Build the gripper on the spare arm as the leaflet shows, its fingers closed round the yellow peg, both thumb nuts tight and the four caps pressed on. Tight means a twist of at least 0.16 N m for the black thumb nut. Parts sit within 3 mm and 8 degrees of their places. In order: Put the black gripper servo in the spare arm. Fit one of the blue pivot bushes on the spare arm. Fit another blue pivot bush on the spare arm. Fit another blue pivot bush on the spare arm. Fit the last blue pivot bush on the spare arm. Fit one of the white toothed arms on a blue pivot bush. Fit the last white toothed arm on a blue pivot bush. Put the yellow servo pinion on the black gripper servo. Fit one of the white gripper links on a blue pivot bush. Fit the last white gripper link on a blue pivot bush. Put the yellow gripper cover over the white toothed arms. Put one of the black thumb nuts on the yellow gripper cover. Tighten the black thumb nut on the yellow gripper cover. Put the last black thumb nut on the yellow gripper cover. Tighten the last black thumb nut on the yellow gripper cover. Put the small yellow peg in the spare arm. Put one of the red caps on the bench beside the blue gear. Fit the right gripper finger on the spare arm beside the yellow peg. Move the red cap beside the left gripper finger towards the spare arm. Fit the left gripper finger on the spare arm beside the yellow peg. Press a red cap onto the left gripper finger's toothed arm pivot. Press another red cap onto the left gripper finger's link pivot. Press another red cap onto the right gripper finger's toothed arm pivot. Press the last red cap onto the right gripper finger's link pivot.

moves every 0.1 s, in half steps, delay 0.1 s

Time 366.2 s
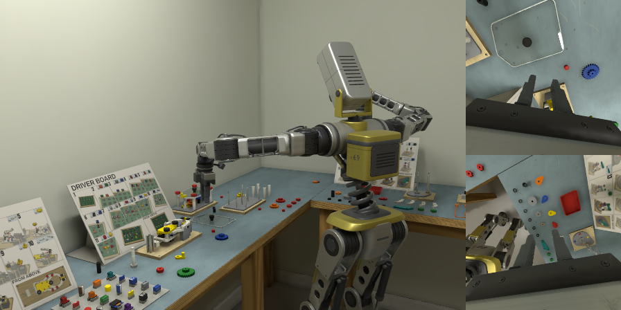C511 R656587768500600500564500577033e714564740 L473637680497600499537500407029e493570611

L576502571501532498500e489494555
L580506570501534498500e489496561
L582500571501534498500e490492564
L581498568501534498500e493492571
L579498566501534498500e496490572
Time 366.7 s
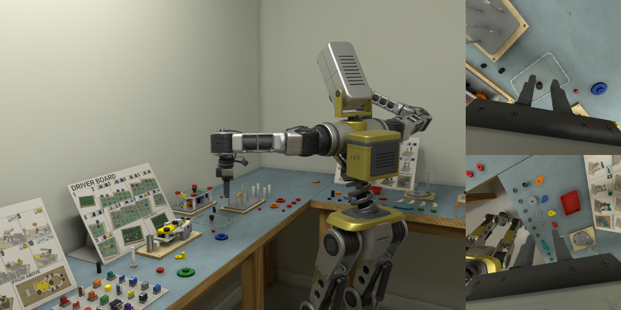C511 R656587768500600500564500577033e714565740 L498637701498600500502500400029e490568629

L581498568501532498500e501492579
L579498572501530498500
L578502572500530500500
L576506569500530500500
L571524564501526498500
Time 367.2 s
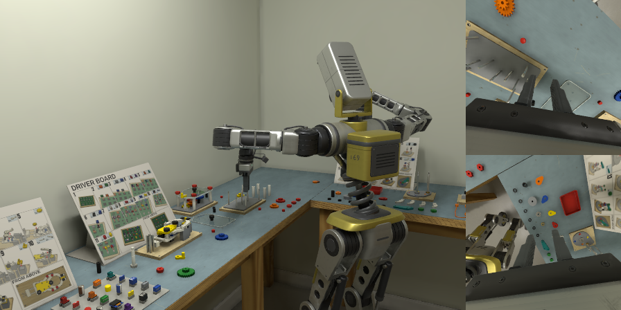C511 R656587768500600500564500577033e714565740 L517638719499600500475499403029e492567653

L565544556501524498500
L545562538500520500500
L526568520502516501500
L510554509502512499500
L503536503501508498500
